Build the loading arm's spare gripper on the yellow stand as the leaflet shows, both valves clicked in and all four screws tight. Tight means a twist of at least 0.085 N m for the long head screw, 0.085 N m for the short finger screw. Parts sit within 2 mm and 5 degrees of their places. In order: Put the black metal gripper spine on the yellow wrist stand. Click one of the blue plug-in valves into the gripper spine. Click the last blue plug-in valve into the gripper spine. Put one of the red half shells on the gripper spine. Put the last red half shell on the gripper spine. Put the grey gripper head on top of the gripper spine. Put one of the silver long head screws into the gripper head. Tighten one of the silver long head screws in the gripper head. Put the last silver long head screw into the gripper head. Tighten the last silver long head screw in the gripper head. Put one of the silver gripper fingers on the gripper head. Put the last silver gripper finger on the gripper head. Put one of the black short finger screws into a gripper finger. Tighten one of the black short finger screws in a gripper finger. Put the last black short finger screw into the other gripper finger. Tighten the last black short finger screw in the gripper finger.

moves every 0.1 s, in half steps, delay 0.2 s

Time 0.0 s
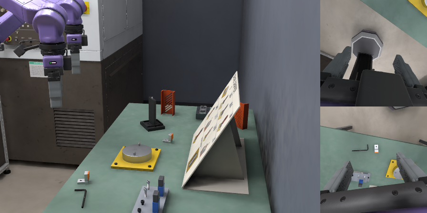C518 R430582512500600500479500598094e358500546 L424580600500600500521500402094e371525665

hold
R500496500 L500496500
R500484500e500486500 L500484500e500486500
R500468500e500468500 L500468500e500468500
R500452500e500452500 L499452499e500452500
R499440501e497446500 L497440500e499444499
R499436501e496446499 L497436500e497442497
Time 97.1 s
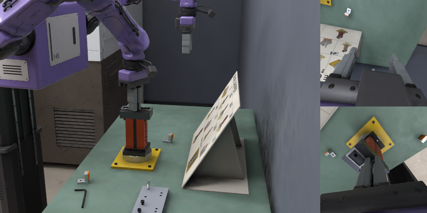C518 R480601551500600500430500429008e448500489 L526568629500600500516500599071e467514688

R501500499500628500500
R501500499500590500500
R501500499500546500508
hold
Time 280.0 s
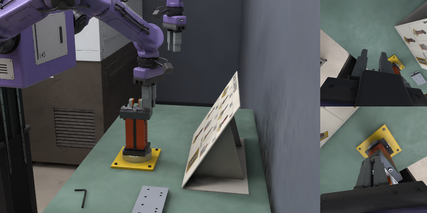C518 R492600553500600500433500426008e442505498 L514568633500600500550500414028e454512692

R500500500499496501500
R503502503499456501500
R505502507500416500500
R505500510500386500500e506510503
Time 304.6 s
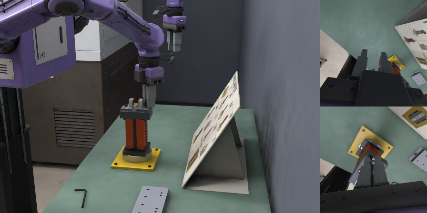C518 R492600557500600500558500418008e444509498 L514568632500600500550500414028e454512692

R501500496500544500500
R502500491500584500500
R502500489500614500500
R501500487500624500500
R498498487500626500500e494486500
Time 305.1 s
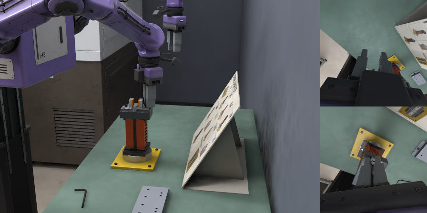C518 R492600556500600500538500408008e443509498 L514568633500600500550500414028e454512692

R497498489500626500500e493484502
R494498489500626500500e492482503
R492498490500618500500
R493498493499584501500
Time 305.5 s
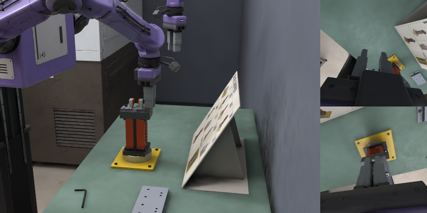C518 R492600554500600500465500406008e442507498 L514568633500600500550500414028e454512692

R496498496499544501510
R499498499499514501505
hold
hold
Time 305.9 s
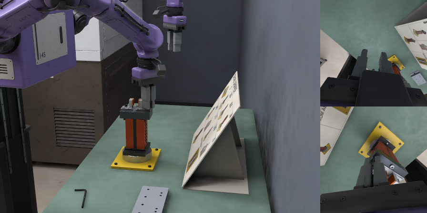C518 R491600553500600500421500439010e441505498 L514568633500600500550500414028e454512692

R500502500500492500500
R503500503500456500500
R505500507500416500500
R506500508500386500500
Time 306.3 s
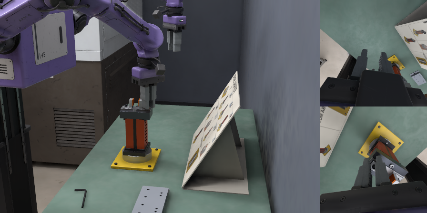C518 R491600553500600500421500439013e442505498 L514568633500600500550500414028e454512692

R505500510500376500500
R503500511500374500500
R499500513500374500500
R498500511501374499500e503504503
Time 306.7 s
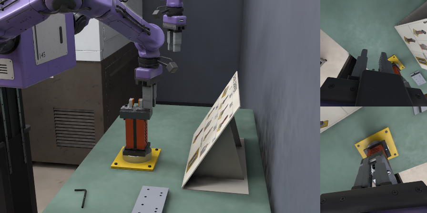C518 R492600554500600500467500406013e443507498 L514568633500600500550500414028e454512692

R495500512500380500500
R496500507500416500500
R499500504500456500487
hold
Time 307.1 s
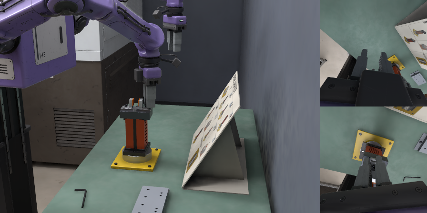C518 R492600556500600500541500409013e443509498 L514568633500600500550500414028e454512692

hold
hold
R500500500500508500500
R501500496500544500500
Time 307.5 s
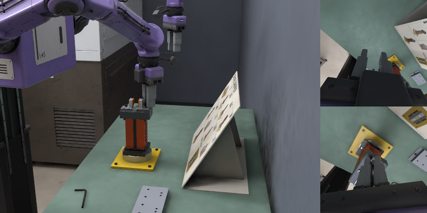C518 R492600557500600500558500418009e443509498 L514568632500600500550500414028e454512692

R504500493500584500500
R504500490500614500500
R502500489500624500500
R499500489500626500500e494488500
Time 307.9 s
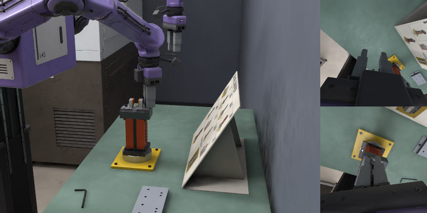C518 R492600556500600500530500405009e443509498 L514568633500600500550500414028e454512692

R497500489500626500500e493484499
R494498489500626500500e492482500
R494498489500620500500 L500500500
R495498493500584500500
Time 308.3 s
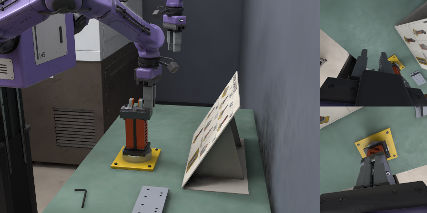C518 R492600554500600500456500410009e443507498 L514568633500600500550500414028e454512692

R496498496500544500510
R499498499500512500505
R499500499499502501500
hold
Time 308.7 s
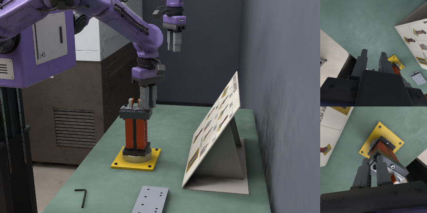C518 R491600553500600500420500440018e442505498 L514568633500600500550500414028e454512692

hold
hold
R503500503500458500500
R505500507500418500500
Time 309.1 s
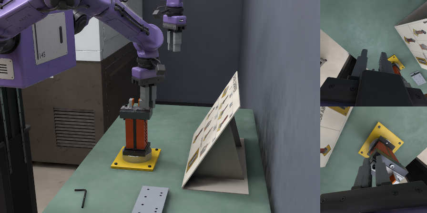C518 R491600553500600500420500440014e442505498 L514568633500600500550500414028e454512692

R506498508500388500500
R505500510500380500500
R503500511500378500500
R501500511500378500500
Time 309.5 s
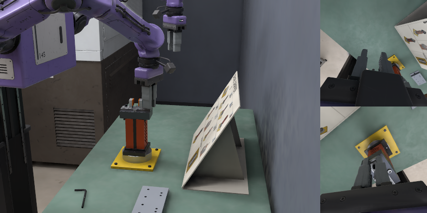C518 R492600554500600500456500410014e442507498 L514568632500600500550500414028e454512692

R498500511501378499500e503504503
R496500510501384501500
R496500507500418500500
R499500504500458500486
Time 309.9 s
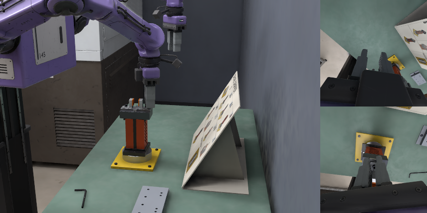C518 R492600556500600500528500404014e443509498 L514568632500600500550500414028e454512692

hold
hold
hold
R500500500500508500500
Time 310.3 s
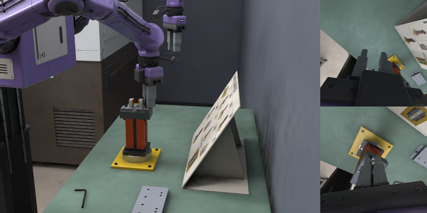C518 R492600556500600500553500415008e443509498 L514568632500600500550500414028e454512692

R501500496500542500500
R501500493500580500500
R501500490500610500500
R499500489500620500500
R498500487500622500500e494488500
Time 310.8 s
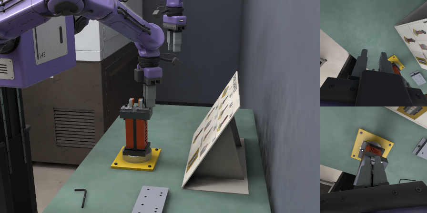C518 R492600556500600500534500406008e443509498 L514568633500600500550500414028e454512692

R497500489500620500500e493484502
R494500489500620500500
R492500490499614501500
R494500495499582501500
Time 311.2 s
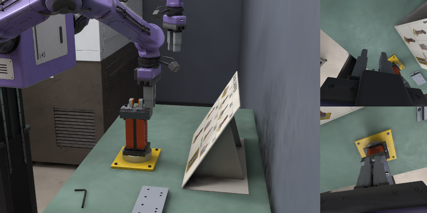C518 R492600554500600500463500407008e442507498 L514568632500600500550500414028e454512692

R496500496499542501510
R499500499500514500506
hold
R500500500500500500500
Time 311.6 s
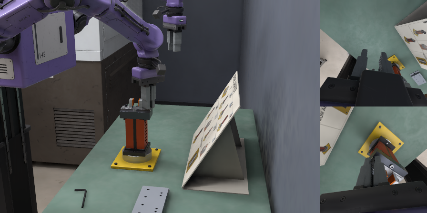C518 R491600553500600500421500439018e442505498 L514568632500600500550500414028e454512692

hold
hold
R503498503500460500500
R505498507500420500500
R506500508500390500500
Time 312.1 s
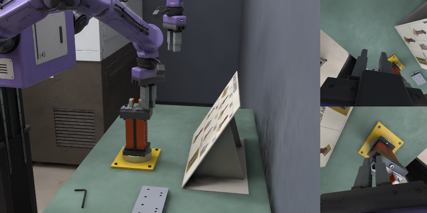C518 R491600553500600500420500440014e442506497 L514568633500600500550500414028e454512692

R505500510500382500500
R501500511500380500500
R499500510500386500500
R499500507500420500500
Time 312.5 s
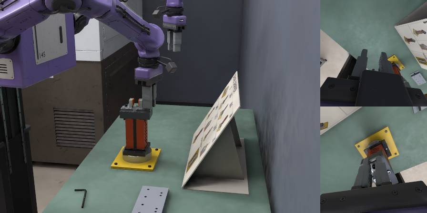C518 R492600554500600500463500407014e443507497 L514568632500600500550500414028e454512692

R499500504500458500486
hold
hold
hold
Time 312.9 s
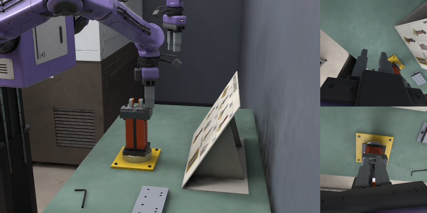C518 R492600555500600500515500401008e443509497 L514568633500600500550500414028e454512692

R500500500500504500500e497494503
R499500499500522500500e497492503
R500500497500542500500
R498500496500556500500
R500500494500562500500
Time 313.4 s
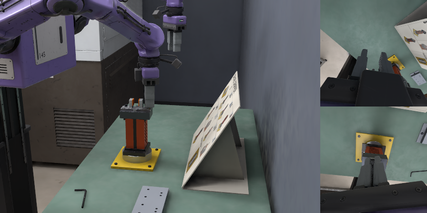C518 R492600555500600500514500401008e443508498 L514568632500600500550500414028e454512692

R498500496500562500500
R498500496500560500500
R500500497500542500500
R500500500500522500510
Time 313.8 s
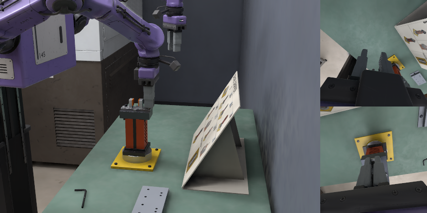C518 R492600554500600500479500402008e443508498 L514568632500600500550500414028e454512692

R500500500500506500505
hold
hold
hold
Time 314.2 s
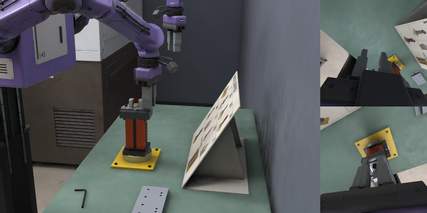C518 R492600554500600500462500408018e443507497 L514568632500600500550500414028e454512692

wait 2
R508476497
R517452491
R511424470
R493414445
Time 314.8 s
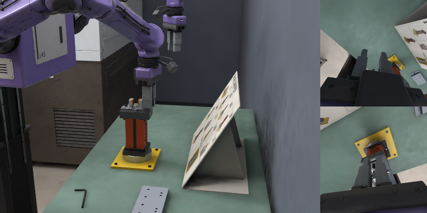C518 R492599554500600500462500408013e442507497 L514568633500600500550500414028e454512692

R472412423
R456418412500500500540e424448431
R444430404500500500540
R440438402499502501526
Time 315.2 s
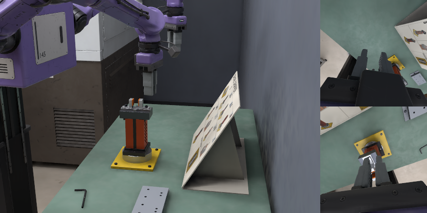C518 R492585546500600500462500408013e436500491 L514568633500600500550500414028e454512692

R445450409
R451460417499500501500
R461474433
R471482449
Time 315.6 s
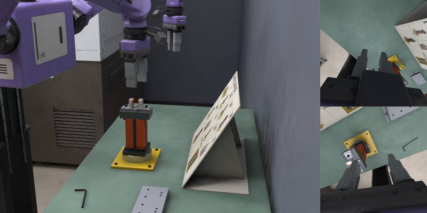C518 R483574530501600500461501408060e421494478 L514568632500600500550500414028e454512692

R483490468
hold
hold
hold
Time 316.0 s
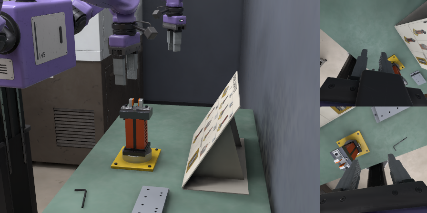C518 R477570520501600500462501408060e412493471 L514568632500600500550500414028e454512692

hold
hold
hold
hold
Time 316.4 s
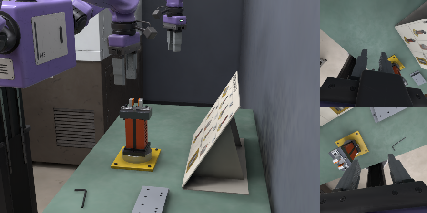C518 R477570520500600500462500408060e411493471 L514568633500600500550500414028e454512692

hold
hold
hold
hold
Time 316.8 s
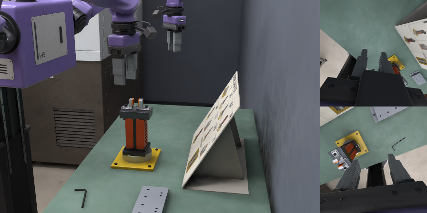C518 R477570519500600500462500408060e411493471 L514568632500600500550500414028e454512692

hold
hold
hold
hold
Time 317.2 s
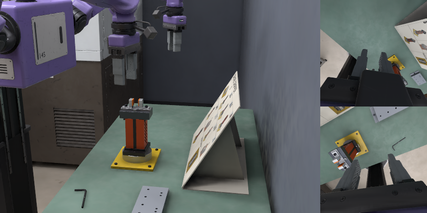C518 R477570520500600500462500408060e411493471 L514568633500600500550500414028e454512692

done
